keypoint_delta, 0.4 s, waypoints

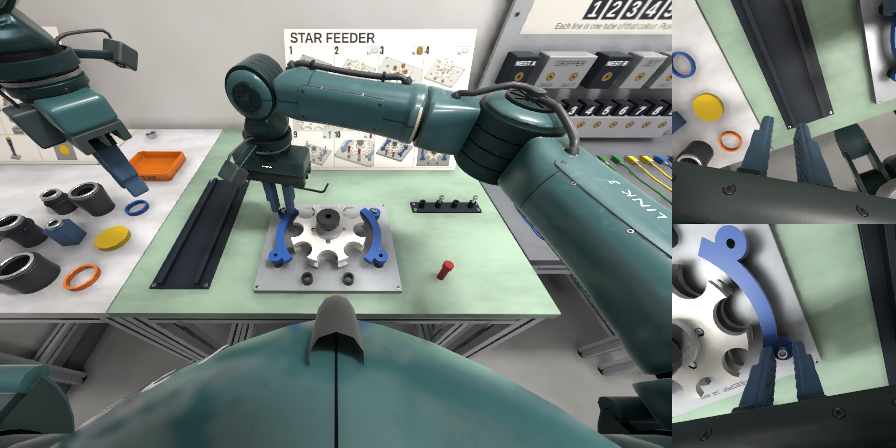R -102 320 328, -2 100 0, -98 -2 18, 19. L -290 212 265, 1 100 -1, 82 -1 -57, 22. Base. Head 0 49. Camera 374, 0 75 66, 100 0 0

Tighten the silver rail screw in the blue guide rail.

R500501499477498521523500481 L500500500 E499500
